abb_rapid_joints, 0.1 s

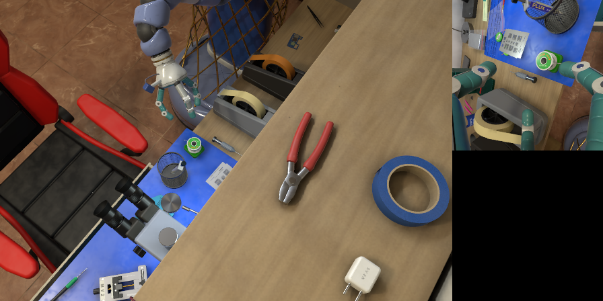R joints -39 10 -36 37 -58 -38 109, 560 270 902, 28 65 -71, -27 -66 -70, 88, tips 0 -52 147, 45 26 146, -45 26 146. Torso joints 456. Camera 971 693 1926, -33 -23 -91, -58 81 1
MoveAbsJ [-39.0,9.9,-35.8,36.7,-57.7,-37.8,109.0], vmax, fine, tool0;
g_MoveTo 88.0;
Set_thumb [0.0,-52.1,146.5];
Set_index [45.0,26.3,146.4];
Set_middle [-44.7,26.1,146.2];
Set_torso [455.9];

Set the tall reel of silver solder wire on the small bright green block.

Stop;
